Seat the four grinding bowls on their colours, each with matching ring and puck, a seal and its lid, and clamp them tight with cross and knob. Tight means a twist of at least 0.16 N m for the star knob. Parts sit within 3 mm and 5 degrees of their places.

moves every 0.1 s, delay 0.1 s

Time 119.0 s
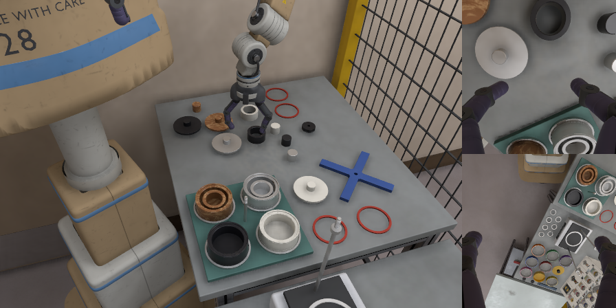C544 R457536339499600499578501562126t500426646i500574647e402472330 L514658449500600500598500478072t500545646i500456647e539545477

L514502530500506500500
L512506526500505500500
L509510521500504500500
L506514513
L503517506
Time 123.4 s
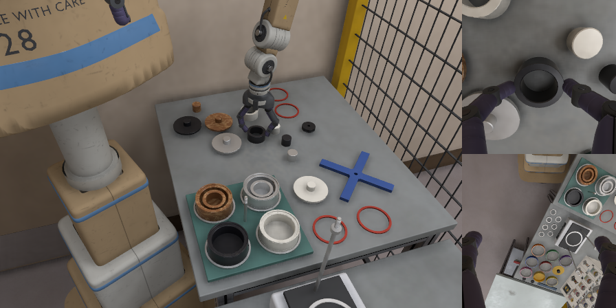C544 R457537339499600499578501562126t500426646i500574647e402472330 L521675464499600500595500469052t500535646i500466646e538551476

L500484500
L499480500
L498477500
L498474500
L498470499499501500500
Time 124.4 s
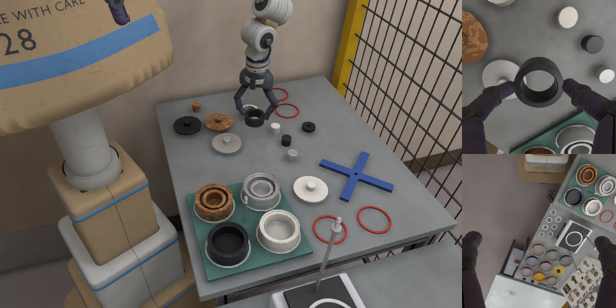C544 R457536339499600499578501562126t500426646i500574647e402472330 L517654456500600500593500463052t500535646i500466646e534535486

L478498457500509500500
L477498456500509500500
L477498456500509500500
L477498457500509500500
L477499458500509500500
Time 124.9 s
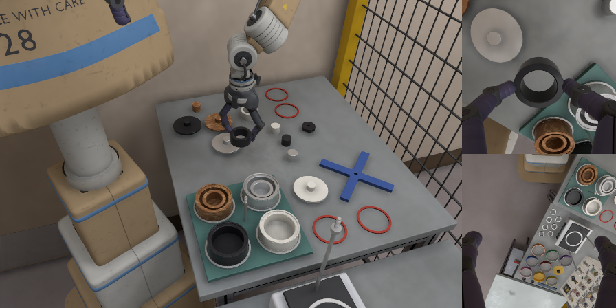C544 R457537339499600499578501562126t500426646i500574647e402472330 L506654434500600499586500449052t500534646i500466646e542551470

L478499457501509500500
L479498457501509500500
L478498457501509500500e496517422
L477499457501509500500e492505417
L480499456501509499500e488496423
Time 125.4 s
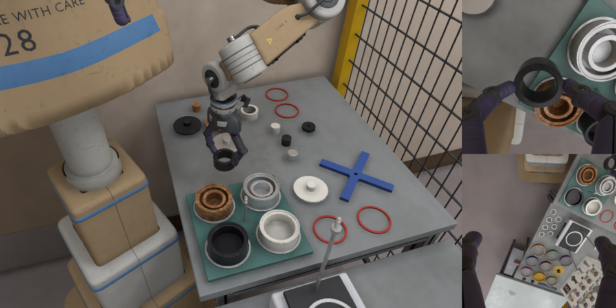C544 R457536339499600499578501562126t500426646i500574647e402472330 L495654412499600499576500435052t500534646i500466646e544566436

L484498457500509499500e486490438
L489497457500508500500e487486452
L494498458500506500500
L499498460500505500500
L503498462500505500500
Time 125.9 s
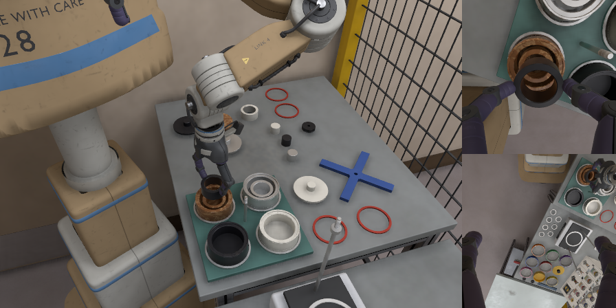C544 R457537339499600499578501562126t500426646i500574647e402472330 L490654389500600500567500426052t500534646i500466646e537562405

L507498464500504500500
L509498467499503500500
L509498470499502500500
L509499473500502500500
L509501476500502500500
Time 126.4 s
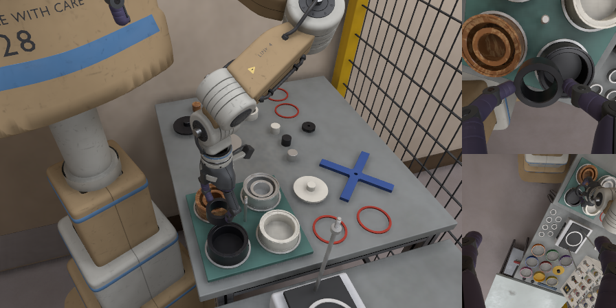C544 R457536339499600499578501562126t500426646i500574647e402472330 L494654372499600500562500422052t500534646i500466646e534559398

L507504479499502500500e495497491
L505509484
L503513490
L501514496e494512502
L499513500
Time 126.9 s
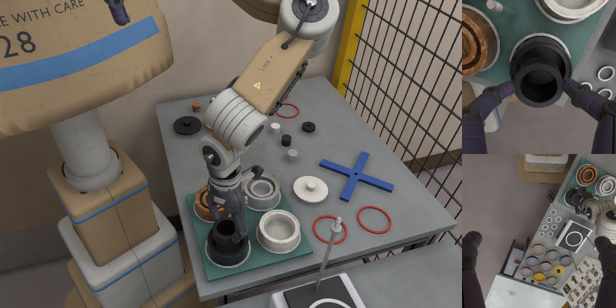C544 R457537339499600499578501562126t500426646i500574647e402472331 L497659363499600500560501420052t500534646i500466646e531559394

L499510502
L499509501
L499505500
L499503500
hold
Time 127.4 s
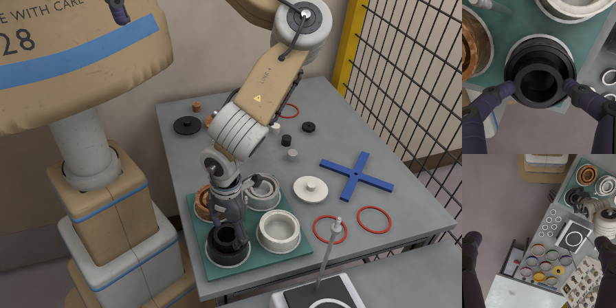C544 R457536339499600499578501562126t500426646i500574647e402472330 L497664363499600500560500420052t500534646i500466646e530563395

hold
hold
L499500501
L500501501
L500501501
L500500501
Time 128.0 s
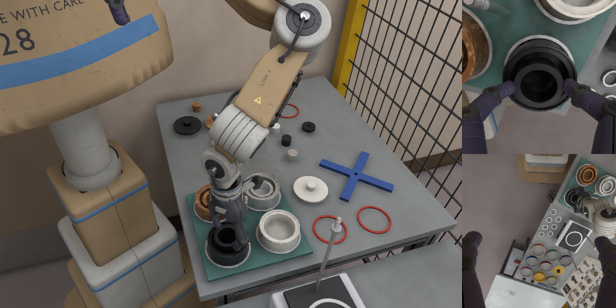C544 R457536339499600499578501562126t500426646i500574647e402472330 L498665363499600499560500420052t500534646i500466646e529564396

L499500501
hold
L499499500
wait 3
Lt500495499i500507499
Lt500499500i500501500
Lt500502500i500498500
Lt500503500i500497500
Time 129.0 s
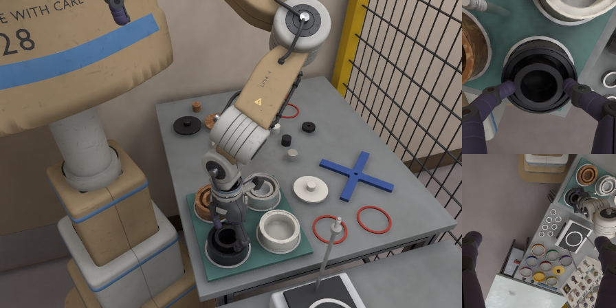C544 R457536339499600499578501562126t500426646i500574647e402472330 L498666363499600499560500420053t500535646i500465647e529564396

hold
Lt500502500
Li500498500
Li500498500
Li500499500
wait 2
L499495501t500506500i500493500
L499491501i500494500
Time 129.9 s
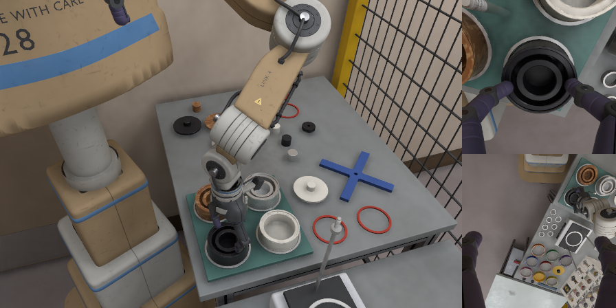C544 R457536339499600499578501562126t500426646i500574647e402472330 L498666363499600499560500420059t500538646i500462646e529564396

L499485502
L498482505
L494484513t500501500
L489488522500499500500
L485492531501498500500
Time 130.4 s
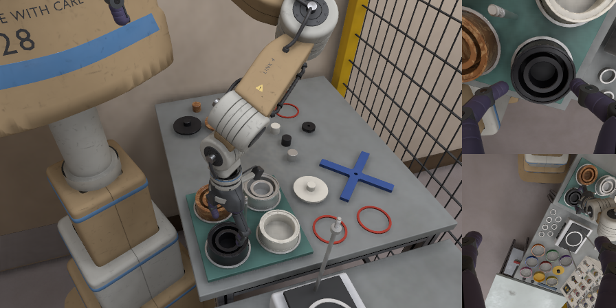C544 R457536339499600499578501562126t500426646i500574647e402472330 L497659366499600499560500420070t500544646i500457646e532561397

L483494538501497500500
L484496543500496500500
L487496548500496500500
L492497551501495500500
L497498551501494500500e511505525
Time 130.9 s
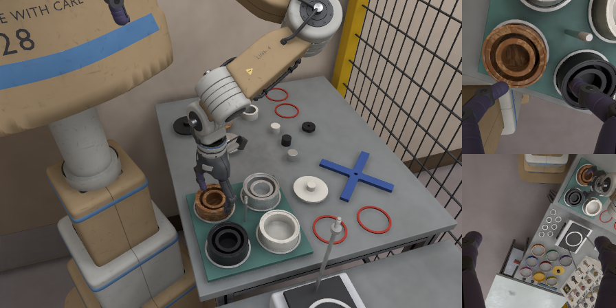C544 R457536339499600499578501562126t500426646i500574647e402472330 L490657386499600499565500424071t500544646i500457646e536564405

L503499551501493500500
L507499553501493500500
L510500552500493500500
L511502552500493500500
L511502550500492500500
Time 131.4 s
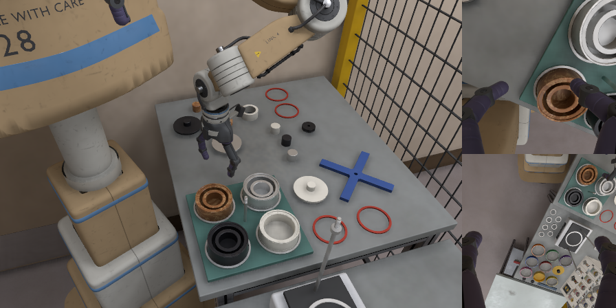C544 R457536339500600499578501562126t500426646i500574647e402472330 L493657412499600499573500432071t500544646i500457646e543566426

L512501550500492500500
L512500549500493500500
L513499550500493500500
L514500549499492500500
L516501547499492500500
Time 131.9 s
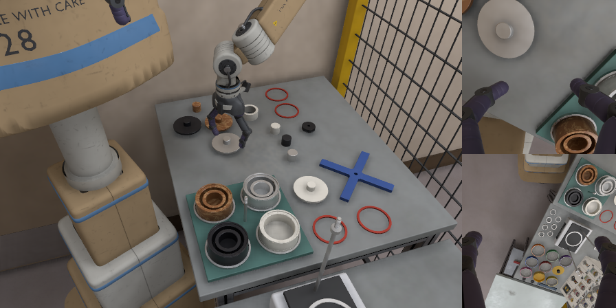C544 R457536339499600499578501562126t500426646i500574647e402472330 L500658439499600501582501443071t500544646i500457646e542556466

L517501547499492499500
L515501547499493500500
L513500548499493500500
L512500547499493500500
L512500545499493500500
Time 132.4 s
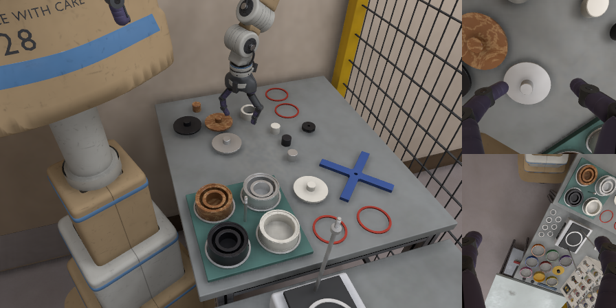C544 R457537339499600499578501562126t500426646i500574647e402472330 L508659464499600500589501455071t500544646i500457646e535540484

L511500543499493500500
L510499538500494499500
L509499534500495499500
L507503528500496500500
L505508523500496500500
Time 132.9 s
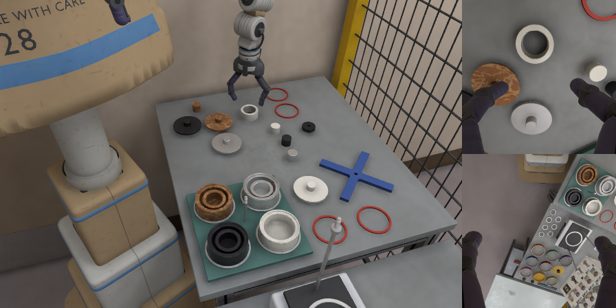C544 R457537339499600499578501562126t500426646i500574647e402472330 L515660485500600499594500465071t500544646i500457646e533535487

L502514514
L500517508
L499515503
L499512501e500514497
L498508501
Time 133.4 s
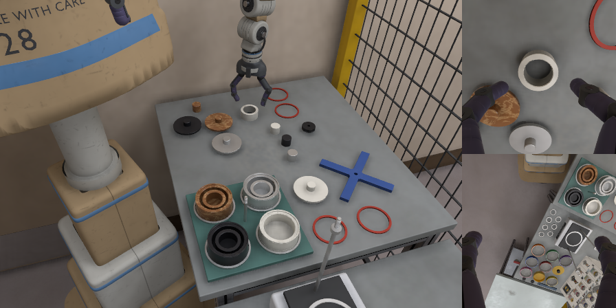C544 R458537339499600499578501562126t500426646i500574647e402472330 L517667492499600499595500468071t500544646i500457646e534543484

L498505502
hold
L499500500
hold
hold
L499502500500499500500
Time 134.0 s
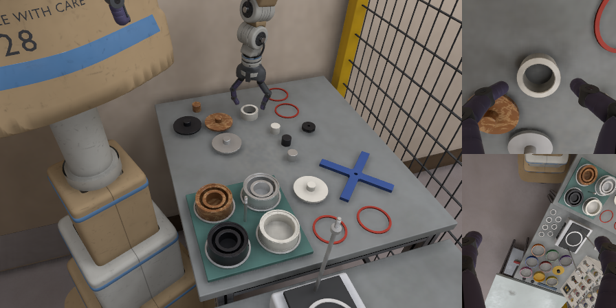C544 R457536339499600499578501562126t500426646i500574647e402473330 L517670492500600499595500468071t500544646i500457646e534547484

L499505500
L499508500
L499509500
L498508500
L498505500
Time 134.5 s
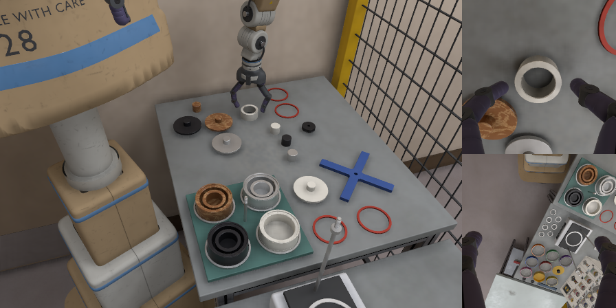C544 R457537339499600499578501562126t500426646i500574647e402473330 L517674492499600499595500469071t500544646i500457646e534550483

hold
hold
hold
L499500501
hold
L499500501
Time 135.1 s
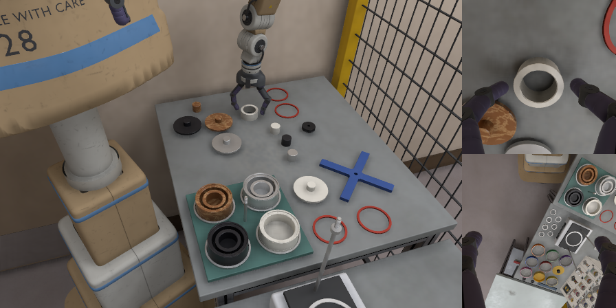C544 R457536339499600499578501562126t500426646i500574647e402473330 L517676492499600499595500469071t500544646i500457646e534552482

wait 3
Lt500495500i500505500
hold
Lt500495500i500505500
Lt500495500i500505500
Lt500495500i500505500
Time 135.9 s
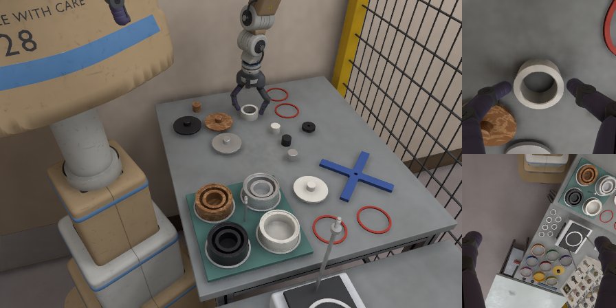C544 R457537339499600499578501562126t500426646i500574647e402473330 L517676492499600499595500469062t500540646i500461646e534553482

Lt500495500i500505500
Lt500495500i500505500
Lt500499500i500503500
Lt500495500i500508499
Lt500492499i500513498
Lt500491498i500514497
Lt500490498i500515497
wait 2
L498496500
L498492500
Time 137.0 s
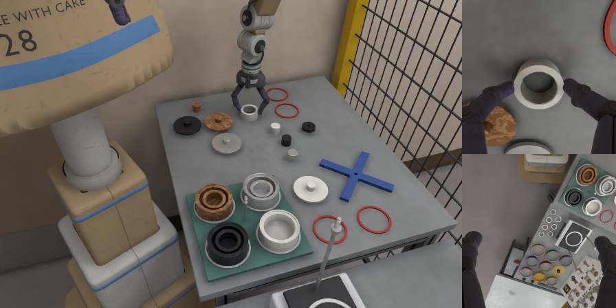C544 R457537339499600499578501562126t500426646i500574647e402473330 L517676492499600499595500469052t500535646i500466647e534553482

L499488500
L499485499
L499481500
L499478500
L498475501
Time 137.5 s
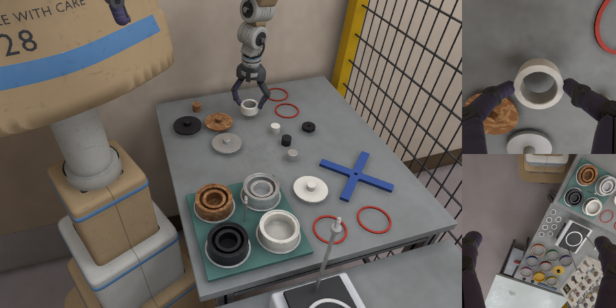C544 R457537339499600499578501562126t500426646i500574647e402473330 L517669492500600500595500469053t500535646i500466647e534547484

L498472500
L499470496
L501469489
L503479476
L505489464
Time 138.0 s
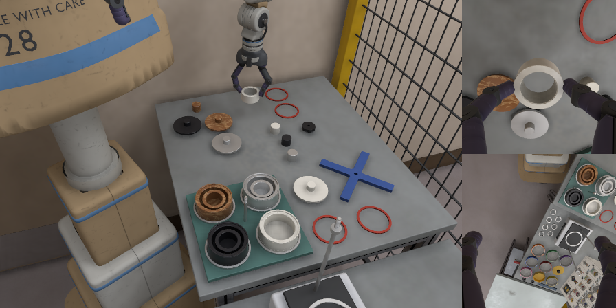C544 R457536339499600499578501562126t500426646i500574647e402473330 L517655489500600500595500469053t500535646i500466647e533532487

L505497457
L504499456
L504499455
L504497453
L504497454
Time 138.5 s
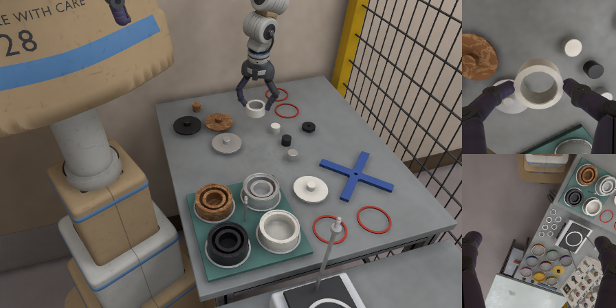C544 R458537339499600499578501562126t500426646i500574647e402473330 L520654467500600499595500469053t500535646i500466647e533530486

L504497455
L506498455
L507499455
L507499455
L506498455
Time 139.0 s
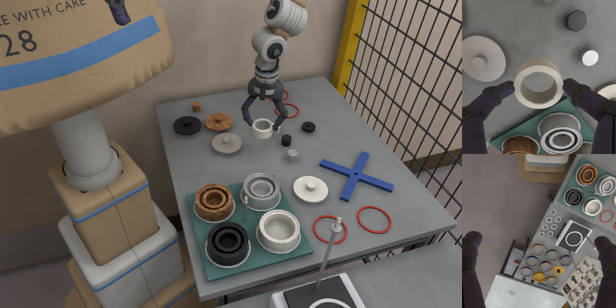C544 R457536339499600499578501562126t500426646i500574647e402473330 L524654443499600499595500469052t500535646i500466647e537540481

L506498455
L505498455e512524465
L505498454
L505498456
L504498457
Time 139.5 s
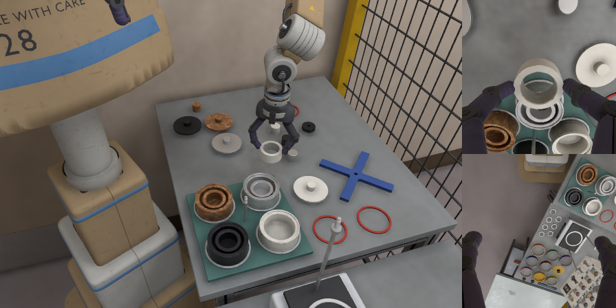C544 R457536339499600499578501562126t500426646i500574647e402472330 L528654419499600499595500469052t500535646i500466647e543553465

L504497457
L503497457
L502497458
L501498460
L499498464e500503463
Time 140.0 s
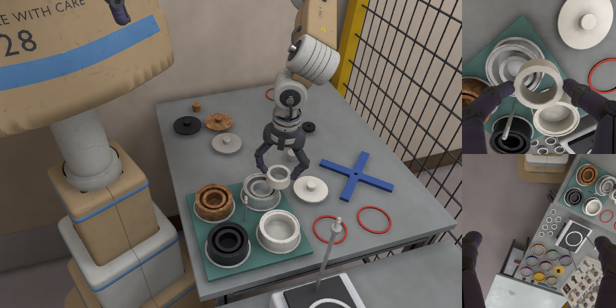C544 R457536339499600499578501562126t500426646i500574647e402472330 L530654397499600499595501469052t500535646i500466647e546561445

L497498465
L496498467e499496464
L495498469
L496498473e496497470
L496502477
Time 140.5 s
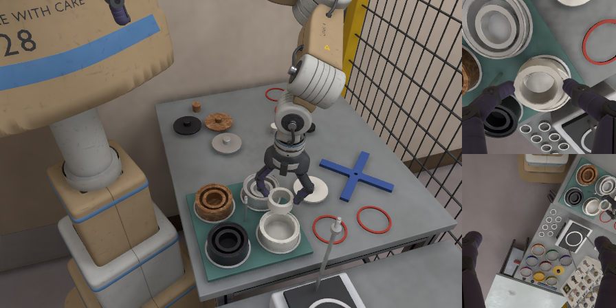C544 R457536339499600499578501562126t500426646i500574647e402472330 L529654379499600500595501469052t500535646i500466647e545562427

L498505480
L498510486
L499513492
L499513497
L499511499
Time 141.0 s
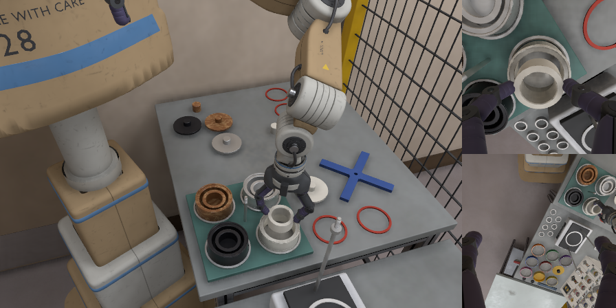C544 R457536339499600499578501562126t500426646i500574647e402472330 L529660371499600500595501469052t500535646i500466647e542564418

L499509500
L499507500
L498505501
L498503500
L498500500
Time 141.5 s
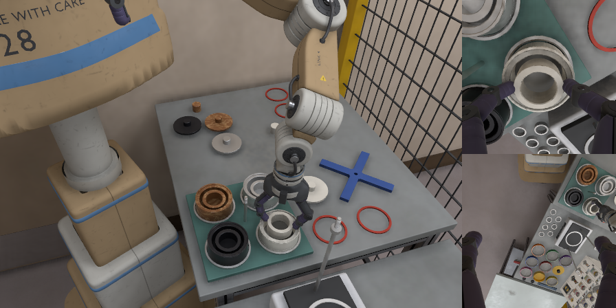C544 R457536339499600499578501562126t500426646i500574647e402472330 L529665371499600499595500469052t500535646i500466647e540567417

hold
hold
L498498500
L497499499
hold
hold
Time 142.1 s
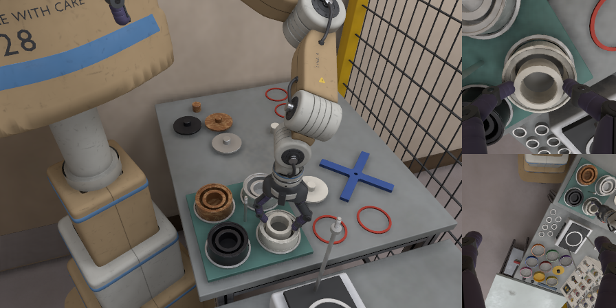C544 R457536339499600499578501562126t500426646i500574647e402472330 L528666371499600499595500469052t500535646i500466647e539567417

hold
L498498500t500495499i500507499
Lt500501500i500501500
Lt500502500i500498500
L499498500t500503500i500497500
hold
